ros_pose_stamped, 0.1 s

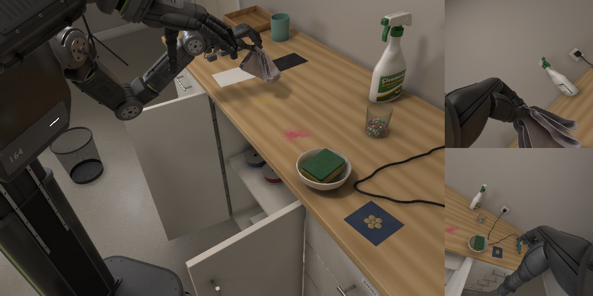R 521 63 1303, 16 8 -98, 89 43 17, 81, tips 13 -10 103, 18 89 104, 3 90 105, -11 90 102, -24 88 86. L 441 601 1064, 60 39 -70, -59 -38 -72, 0, tips 13 -31 106, 18 -44 106, 3 -43 107, -11 -38 103, -23 -40 92. Camera 773 -417 1562, -35 69 -64, 93 35 -13
right_pose: {position: {x: 0.5213, y: 0.0629, z: 1.3027}, orientation: {x: 0.530, y: 0.844, z: 0.074, w: 0.046}}
right_gripper: {position: 0.0806}
right_thumb: {thumb_x: 0.0125, thumb_y: -0.0105, thumb_z: 0.1033}
right_index: {index_x: 0.0177, index_y: 0.0891, index_z: 0.1042}
right_middle: {middle_x: 0.0033, middle_y: 0.0897, middle_z: 0.1053}
right_ring: {ring_x: -0.0105, ring_y: 0.0900, ring_z: 0.1022}
right_little: {little_x: -0.0237, little_y: 0.0879, little_z: 0.0857}
left_pose: {position: {x: 0.4412, y: 0.6007, z: 1.0638}, orientation: {x: -0.808, y: 0.443, z: -0.186, w: 0.341}}
left_gripper: {position: 0.0000}
left_thumb: {thumb_x: 0.0128, thumb_y: -0.0309, thumb_z: 0.1059}
left_index: {index_x: 0.0182, index_y: -0.0436, index_z: 0.1060}
left_middle: {middle_x: 0.0028, middle_y: -0.0435, middle_z: 0.1071}
left_ring: {ring_x: -0.0110, ring_y: -0.0377, ring_z: 0.1026}
left_little: {little_x: -0.0228, little_y: -0.0403, little_z: 0.0921}

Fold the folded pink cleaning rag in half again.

right_pose: {position: {x: 0.5213, y: 0.0631, z: 1.3026}, orientation: {x: 0.529, y: 0.844, z: 0.074, w: 0.047}}
right_thumb: {thumb_x: 0.0125, thumb_y: -0.0103, thumb_z: 0.1033}
right_index: {index_x: 0.0178, index_y: 0.0890, index_z: 0.1043}
right_middle: {middle_x: 0.0033, middle_y: 0.0896, middle_z: 0.1053}
right_ring: {ring_x: -0.0106, ring_y: 0.0899, ring_z: 0.1022}
right_little: {little_x: -0.0237, little_y: 0.0878, little_z: 0.0858}
left_pose: {position: {x: 0.4385, y: 0.5971, z: 1.0210}, orientation: {x: -0.800, y: 0.438, z: -0.196, w: 0.360}}
left_thumb: {thumb_x: 0.0141, thumb_y: -0.0479, thumb_z: 0.0999}
left_index: {index_x: 0.0166, index_y: -0.0352, index_z: 0.1031}
left_middle: {middle_x: 0.0035, middle_y: -0.0376, middle_z: 0.1041}
left_ring: {ring_x: -0.0109, ring_y: -0.0384, ring_z: 0.1025}
left_little: {little_x: -0.0231, little_y: -0.0406, little_z: 0.0921}
